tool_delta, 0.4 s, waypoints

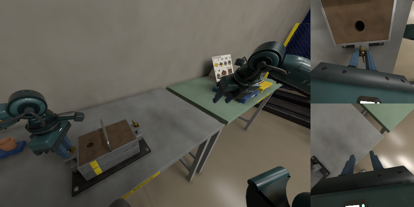R 291 236 387, -1 90 44, 100 1 0, 44. L -322 354 221, 0 100 1, 24 0 -97, 19. Base. Camera 476, 0 55 84, 100 0 0

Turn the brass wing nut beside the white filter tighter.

R500500500 L501501500499500552491 B500500500
